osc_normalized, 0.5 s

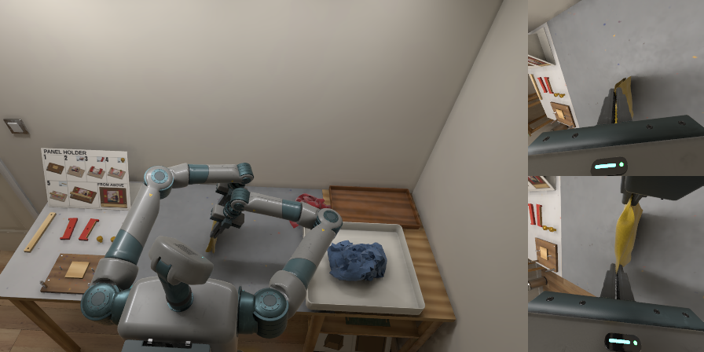R 494 4 150, 0 46 -89, 4 -89 -46, 4. L 638 5 149, 0 47 -88, 3 -88 -47, 5. Base. Camera -354 -232 1349, 71 2 -70, 5 -100 2

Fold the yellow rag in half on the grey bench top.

[0.000, 0.478, -0.024, 0.176, -0.004, 0.004, 0.91, -0.005, 0.458, -0.018, 0.161, 0.000, -0.005, 1.00, 0.000, 0.000, 0.000]
